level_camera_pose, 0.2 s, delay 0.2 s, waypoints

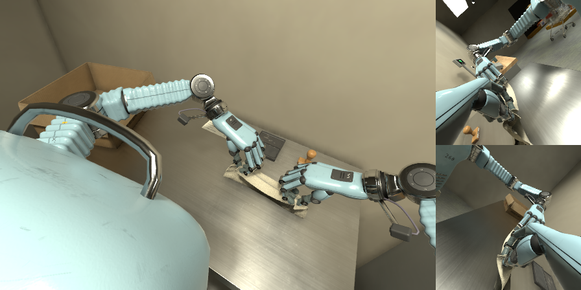R 242 448 294, -3 100 2, -86 -4 52, 1, tips 16 82 125, 24 98 127, 6 100 126, -11 96 123, -28 100 106. L 107 449 400, 5 100 1, -80 3 60, 0, tips 16 -83 125, 24 -98 127, 6 -98 127, -11 -94 123, -27 -96 107. Camera 1462, 6 68 73, 100 -9 0
R561612323497600502414496552001t500500500i500500500m500500500r500500500l500500500 L527612350505600501420503560000t500500500i500500500m500500500r500500500l500500500

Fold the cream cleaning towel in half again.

R561610324497600502414496551001t500501499i500499500r500501500l500501500 L527610351505600501420503560000t501495498i499504499m500500499
